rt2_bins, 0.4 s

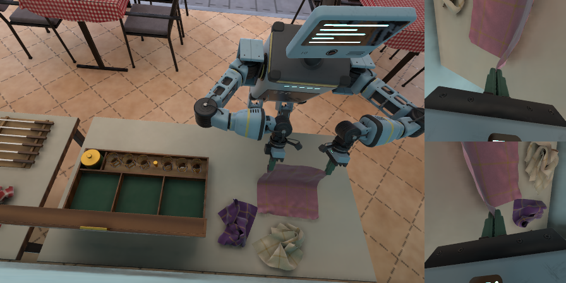R 505 -122 125, 45 1 -89, 89 -1 45, 2. L 506 139 124, 45 -1 -89, -89 -1 -45, 2. Base. Camera 918 -418 1022, -50 3 -86, -5 100 6

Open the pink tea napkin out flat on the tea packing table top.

0 103 128 104 126 129 128 255 104 129 105 130 129 128 254 128 128 128
